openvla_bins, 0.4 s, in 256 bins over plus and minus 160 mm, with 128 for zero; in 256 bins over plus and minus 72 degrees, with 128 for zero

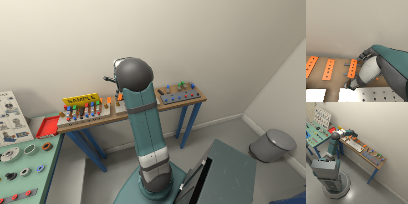R -245 -57 843, -37 74 56, 15 -54 83, 53, tips 15 0 124, 15 94 126, 6 44 75. Base. Head -53 44. Camera 600, 0 -72 -69

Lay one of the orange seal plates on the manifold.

126 127 142 142 120 106 142 128 128 128 128 128 128 128 128 128 128 128 128 128 128
